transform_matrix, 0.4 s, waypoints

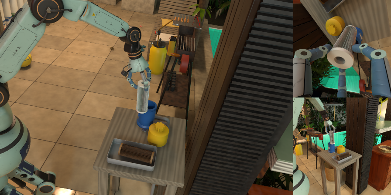R 565 137 289, 32 -10 -94, -19 97 -16, 52, tips 0 -35 146, 30 17 146, -29 17 146. Camera 344 -848 953, 20 79 -59, 98 -15 12
matrix: -0.928 -0.189 0.322 0.565 -0.231 0.968 -0.097 0.137 -0.293 -0.164 -0.942 0.289; gripper: 0.052; thumb: 0.000 -0.035 0.146; index: 0.030 0.017 0.146; middle: -0.029 0.017 0.146

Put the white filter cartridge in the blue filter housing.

matrix: -0.919 -0.249 0.307 0.615 -0.283 0.956 -0.071 0.189 -0.276 -0.152 -0.949 0.298; gripper: 0.038; thumb: 0.000 -0.018 0.141; index: 0.009 0.005 0.137; middle: -0.008 0.004 0.137
